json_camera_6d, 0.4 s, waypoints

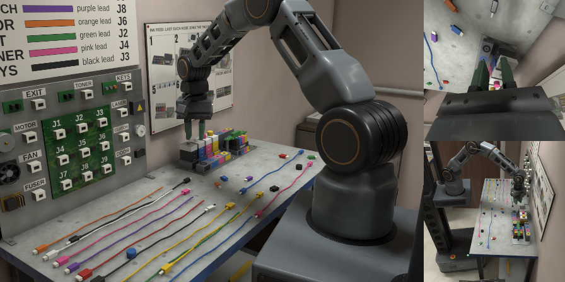R -47 -19 1120, 1 95 32, -99 -3 10, 25. Base. Camera 1301, 0 -95 -32
{"arm": {"position": [-0.047, -0.019, 1.120], "rotation": [-0.104, 0.319, -0.942, -0.995, -0.028, 0.100], "gripper": 0.025}, "base": [0.000, 0.000, 0.000]}

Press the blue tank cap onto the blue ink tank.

{"arm": {"position": [-0.090, 0.045, 0.975], "rotation": [-0.104, 0.315, -0.943, -0.995, -0.026, 0.101], "gripper": 0.025}, "base": [0.000, 0.000, 0.000]}
